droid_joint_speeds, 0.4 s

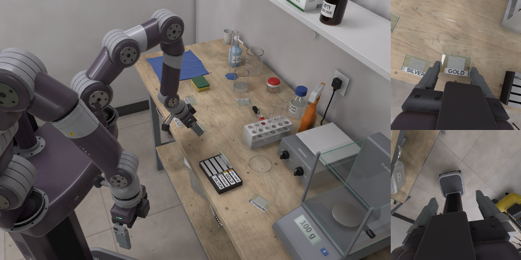R joints -15 6 21 125 0 28 15, 330 -118 217, 0 0 -100, 0 -100 0, 94. L joints 52 47 21 122 -2 -39 -1, 297 484 49, 33 38 -87, 75 -66 0, 74. Torso joints 855. Base. Camera 636 -547 1004, -23 71 -67, 95 31 0

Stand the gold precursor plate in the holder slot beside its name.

[0.00, 0.00, 0.00, 0.00, 0.00, 0.00, 0.00, 0.00, 0.00, -0.12, -0.03, 0.07, 0.00, 0.08, 0.01, 0.32, 0.000, 0.000, 0.000, 0.000]
